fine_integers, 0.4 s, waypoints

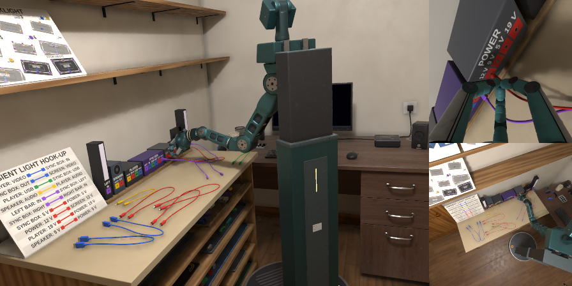R 604 380 883, 48 46 -75, -53 -53 -66, 1, tips 0 -9 152, 7 4 149, -7 4 149. Base. Camera -1302 870 1426, 90 -35 -25, -38 -92 -9
60409,37977,88329,-22588,9458,-3643,91,0,-910,15199,743,429,14867,-744,430,14869,0,0,0

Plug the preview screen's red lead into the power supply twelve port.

61135,38645,88305,-22543,9421,-3597,127,0,-1233,15387,-657,-413,13840,661,-416,13846,1,0,0
